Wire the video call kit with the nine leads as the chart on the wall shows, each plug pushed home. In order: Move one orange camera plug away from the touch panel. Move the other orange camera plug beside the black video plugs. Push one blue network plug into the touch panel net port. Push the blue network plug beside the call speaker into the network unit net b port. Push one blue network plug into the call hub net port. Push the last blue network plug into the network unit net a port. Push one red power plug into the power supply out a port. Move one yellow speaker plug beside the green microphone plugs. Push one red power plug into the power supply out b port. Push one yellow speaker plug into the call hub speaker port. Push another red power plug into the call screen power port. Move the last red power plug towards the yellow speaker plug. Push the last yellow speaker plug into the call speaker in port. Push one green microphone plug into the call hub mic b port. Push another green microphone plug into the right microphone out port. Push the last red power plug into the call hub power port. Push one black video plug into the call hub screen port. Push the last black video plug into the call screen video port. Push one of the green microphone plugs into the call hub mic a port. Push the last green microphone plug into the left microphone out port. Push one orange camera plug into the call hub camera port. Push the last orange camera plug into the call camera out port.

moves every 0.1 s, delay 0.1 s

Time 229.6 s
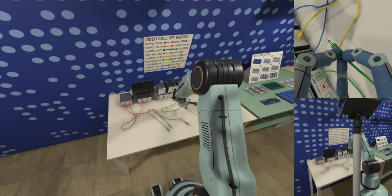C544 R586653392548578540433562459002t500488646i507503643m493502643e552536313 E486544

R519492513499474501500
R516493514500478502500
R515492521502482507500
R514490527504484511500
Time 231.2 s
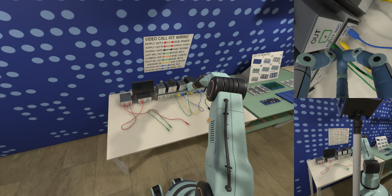C544 R593648432484582556522558421002t500488646i507503643m493503643e576558324 E486544

R499501502
R498502504
R498502504
R499500504
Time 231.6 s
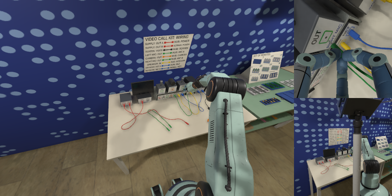C544 R593648433484581556522558422002t500488646i507503643m493503643e576559325 E486544

R499500503
R499500504
R499500506
R499500507
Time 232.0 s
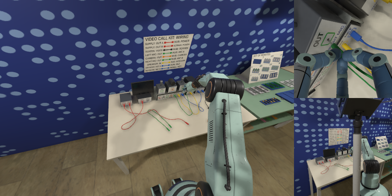C544 R592648435484581556522558422002t500488646i507504643m493503643e576561326 E486544

R499500506t500498501
Ri492495495m508495495
Ri492494495m507493495
hold
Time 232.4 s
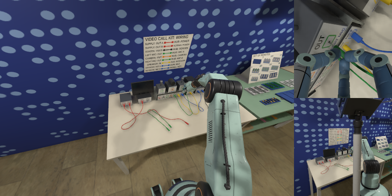C544 R592648436484582556522558421006t500487647i508507644m493507644e576562326 E486544

hold
R500500500
R501499497
R501498498
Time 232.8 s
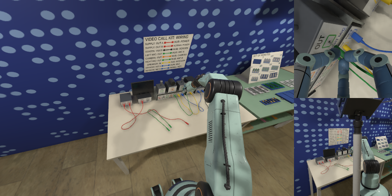C544 R592648436484582556522558421005t500487647i507506643m492505644e576562326 E486544

R502498501
R501499503
R500500504
R498500507
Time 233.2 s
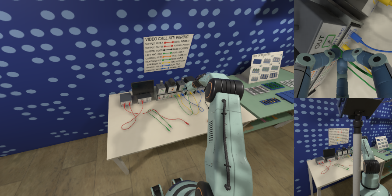C544 R593648435484581556522558422004t500487647i507503643m492503643e576561326 E486544

R497500509
hold
hold
hold
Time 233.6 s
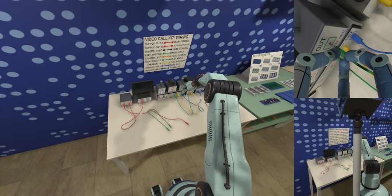C544 R593648437484582555522558421008t500487647i509508644m492507644e576563327 E486544

R499500501
R500500497
R500499497501504500500
R499497498501507500500
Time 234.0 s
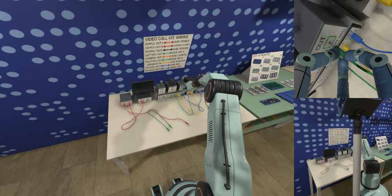C544 R593648436484582556522558422006t500487647i508506644m491504644e576562326 E486544

R498497498501509500500
R499497498501509499500
Ri492499496m508499496
hold
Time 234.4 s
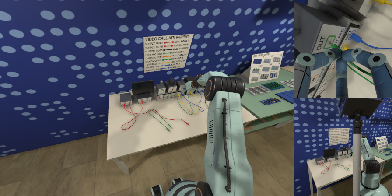C544 R593647435491581558513559420003t500487647i507502643m492502643e573557324 E486544

hold
R500499500
hold
R501502499501497501500
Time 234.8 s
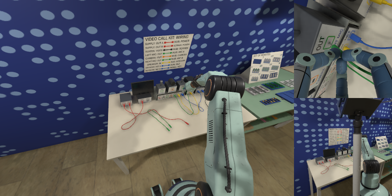C544 R593647435492581559512559420003t500487647i507502643m492502643e573557324 E486544

R503505498503493502500
R502504500
R501501503
R498500505
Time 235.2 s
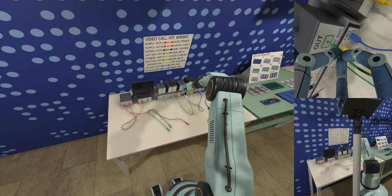C544 R593648434487579560516561423003t500487647i507503643m492502643e575558324 E486544

R498500507
hold
hold
R499499504
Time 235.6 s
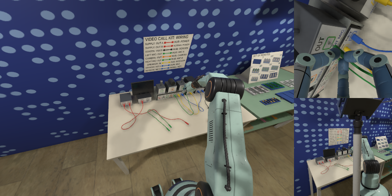C544 R593648436487579560516561422006t500487647i507506643m492506644e575559325 E486544

hold
R499499503m508494495
R500499500i493494495
R501499497499499500500
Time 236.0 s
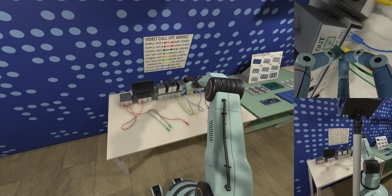C544 R593648436487579560516561422006t500487647i507507643m492506644e575559325 E486544

R501498497495496499500
R500498499491494497500
R501499499493496498500
hold
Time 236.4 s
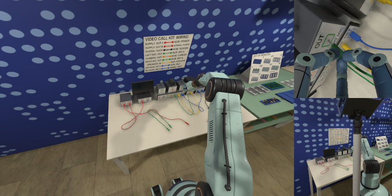C544 R593647434486583553521555419004t500486647i507503643m492502643e575561326 E486544

hold
hold
R499501500
R498501500
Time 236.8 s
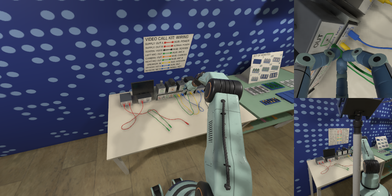C544 R593647434486585551522553418004t500486647i507503643m492502643e576562326 E486544

R498501501
R499500503
R499500506
R498500507
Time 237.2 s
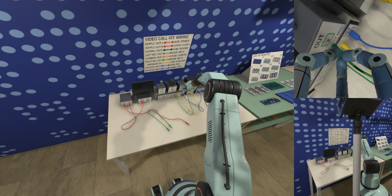C544 R592648435486585551522553418004t500486647i507503643m492502643e575562326 E486544

R499500504
hold
hold
hold
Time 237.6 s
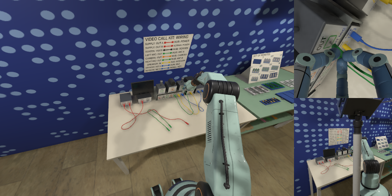C544 R592648436486585551522553418004t500486647i507504643m492503643e575564327 E486544

R500500501i496499498m504499498
R499500500501500500500i500499500m500499500
R499501499506500501500t500498500i502501500m498501500
R500502498512500503500t500496500i503502500m497502500
R501502498515500504500
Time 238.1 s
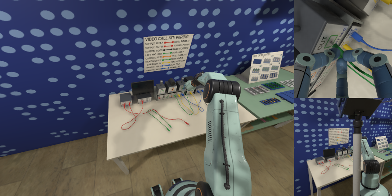C544 R592648436485583554522556420005t500486647i508504643m491503643e575562326 E486544

R501502498515500504500t500497500
R501502498515500504500i503502502m497502502
R501503498516501504500i504502503m497503503
R501503498516501504500i504502503m497503503
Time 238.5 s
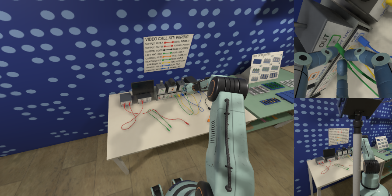C544 R592648436480568571518574435012t500482647i510506643m489505644e577558324 E486544

R501502498515500504500
R501502499515500504500i502501501m498502501
R502502500515501504500
R502501500510501502500
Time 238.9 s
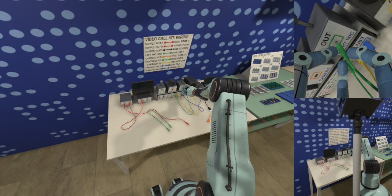C544 R592649435478549584512587453018t500482647i514508646m486508646e579560324 E486544

R501500500504500501500
hold
hold
Rt500505500i492496500m507496501
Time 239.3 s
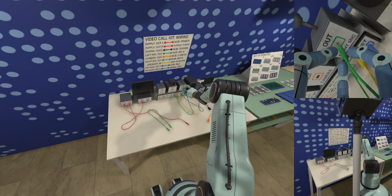C544 R593649435477540589510591461019t500482647i515508646m485509647e581562324 E486544

Ri485492492m515492492
Ri485492492m515492492
Ri486492491m515492491
Ri485495490m516495490
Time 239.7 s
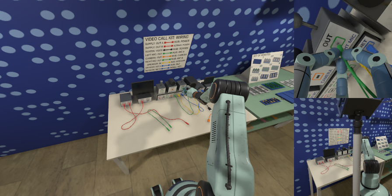C544 R593649435477540589510591461005t500486647i508502644m491502645e581562324 E486544

Ri484497490m517497490
Rm516499491
Ri484499491
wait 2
R499502505
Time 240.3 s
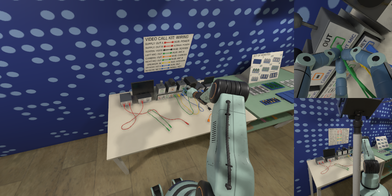C544 R593649435477540589510591461004t500487647i508501643m491501644e581562324 E486544

R498503510
R497502512
R496500513
R495500513
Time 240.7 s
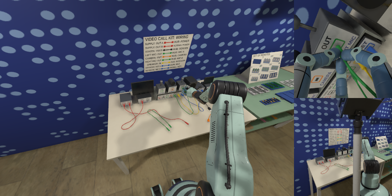C544 R592649438477541588510591461004t500487647i508501643m491502644e580564326 E486544

R495499512
R495501513
R495503512
R495503512
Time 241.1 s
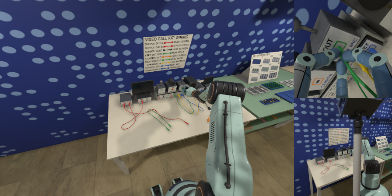C544 R592649440477541588510591460005t500487647i507503642m490503643e580564327 E486544

R496503511
R497502506
R498501501
R498501499
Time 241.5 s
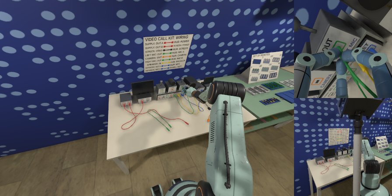C544 R592649439477541588510591461005t500487647i507502641m490503643e580564327 E486544

R499501498
hold
Ri483498491
hold
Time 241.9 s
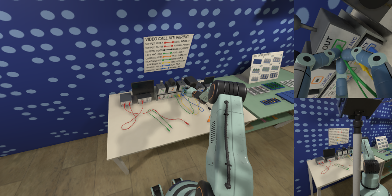C544 R592649438477540589510591461004t500487647i508501643m491502643e580563325 E486544

hold
Rt500495500i509509505m492509504
R500500499i510511505m490510504
R500499497i512512506m490511504
R501497495i506505502m495504501
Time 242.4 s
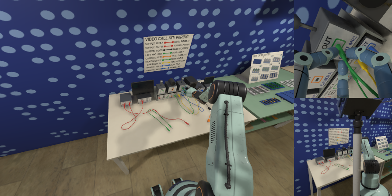C544 R592649437477540589510591461019t500482647i515509646m485509647e580563325 E486544

R502489487498501500500i500499500m500499500
R501481479496504502500m502497499
R488482469491508507500i497497499
R472490462485513512500
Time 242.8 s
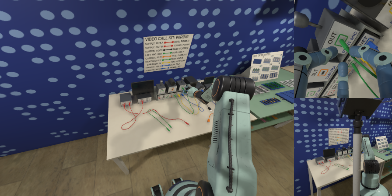C544 R592644430480544588506590457022t500482647i517510647m483510647e579556322 E486544

R457497461481517515500
R448503462479519516500
R446505465479521516500
R448505468480523516500
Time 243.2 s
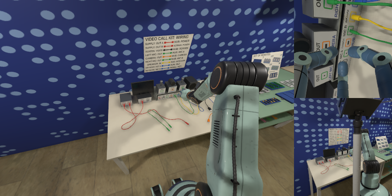C544 R574644413489563577473573437020t500482647i516509647m484509647e566538313 E486544

R450504470482524514500
R452504472483522510500
R449505472482517503500
R446506470481514498500
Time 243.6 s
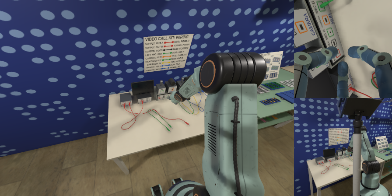C544 R553646400500580560440548436020t500482647i516509647m484509647e552530306 E486544

R447507470483519499500
R451506471486527502500
R454505473487531503500
R455504475488532503500
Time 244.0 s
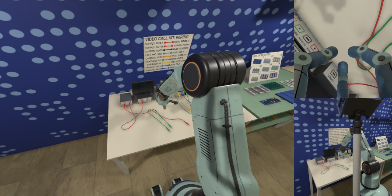C544 R532648386515592537420534450020t500482647i516509647m484509647e539529304 E486544

R455505475489533501500
R455506475490533499500
R455506475490533497500
R455505474490532496500
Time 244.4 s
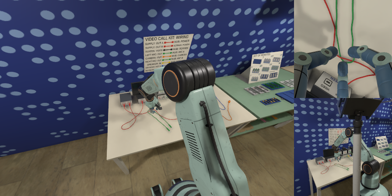C544 R514650374527595512405529489020t500482647i516509647m484509647e527534306 E486544

R453505473491532495500
R451506472491532493500
R448507471491531490500
R445508469491530488500
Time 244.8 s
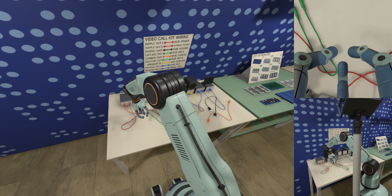C544 R494652362536592485413539530020t500482647i516509647m484509647e514546310 E486544

R444508468492527488500
R445508468493522489500
R451507470495516491500
R458507473496512492500
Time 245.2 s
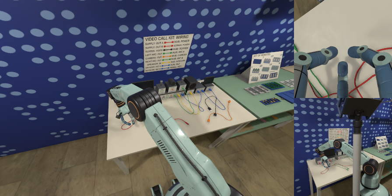C544 R470655347541583461436556553020t500482647i516509647m484509647e499565312 E486544

R465505477497508494500
R473504482498504497500
R485503490499502499500
R495502497
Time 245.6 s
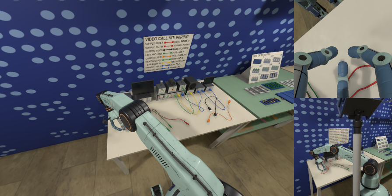C544 R457657338543578455446563556020t500482647i516509647m484509647e489579310 E486544

hold
R500500500
hold
B500498500
B500496500
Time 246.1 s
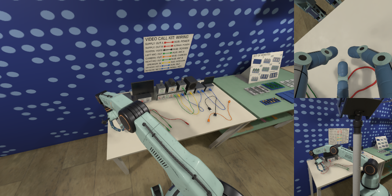C544 R456657338543578454447563557020t500482647i516509647m484509647e489580310 E486544

B500493500
B500491500
B500488500
B500486500
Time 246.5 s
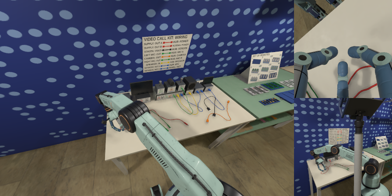C544 R456657338543578454447563557020t500482647i516509647m484509647e488580309 E486544

B500483500
B500481500
B500478500
B500476500
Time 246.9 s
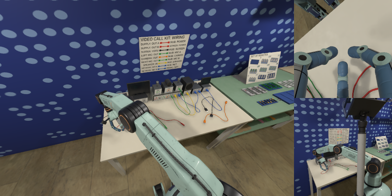C544 R456657338543578454447563557020t500482647i516509647m484509647e488580309 E486544

B500474500
B501473500
B501471500
B500469500
